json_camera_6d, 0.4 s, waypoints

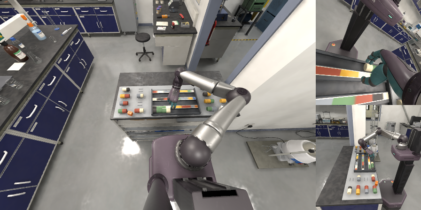R 126 -8 818, 0 51 86, -31 82 -49, 50, tips 15 14 124, 24 79 125, 6 79 126, -10 41 63, -22 40 58. Base. Camera 796, 0 -51 -86
{"arm": {"position": [0.126, -0.008, 0.818], "rotation": [0.950, 0.271, -0.158, -0.314, 0.816, -0.486], "gripper": 0.050, "thumb": [0.015, 0.014, 0.124], "index": [0.024, 0.079, 0.125], "middle": [0.006, 0.079, 0.126], "ring": [-0.010, 0.041, 0.063], "little": [-0.022, 0.040, 0.058]}, "base": [0.000, 0.000, 0.000]}

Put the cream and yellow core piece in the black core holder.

{"arm": {"position": [0.230, -0.051, 0.844], "rotation": [0.579, 0.701, -0.416, -0.815, 0.495, -0.301], "gripper": 0.050, "thumb": [0.015, 0.014, 0.124], "index": [0.024, 0.079, 0.125], "middle": [0.006, 0.079, 0.126], "ring": [-0.010, 0.041, 0.066], "little": [-0.021, 0.040, 0.059]}, "base": [0.000, 0.000, 0.000]}
